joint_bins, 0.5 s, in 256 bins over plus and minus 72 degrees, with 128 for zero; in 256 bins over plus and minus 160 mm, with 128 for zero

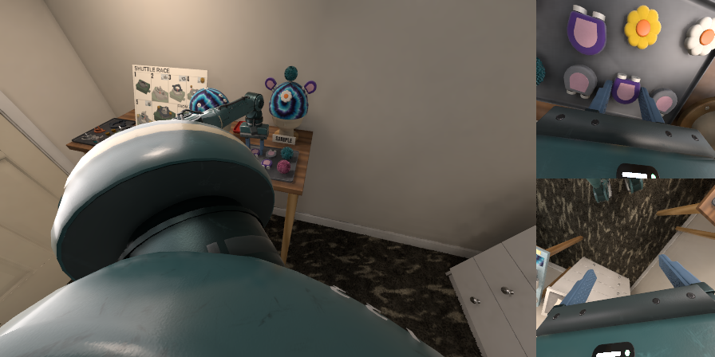R joints 121 7 -76 69 -65 115 -108, 417 0 1269, 0 0 -100, 0 100 0, 110. L joints 14 74 -9 59 75 -92 22, 335 666 869, -6 -7 -100, -77 64 0, 46. Torso joints 404. Base. Head 61 44. Camera 69 71 1335, 35 62 -70, 87 -49 0

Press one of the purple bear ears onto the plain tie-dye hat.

128 128 128 128 128 128 128 255 95 137 153 143 134 141 134 85 129 128 128 128 128 128
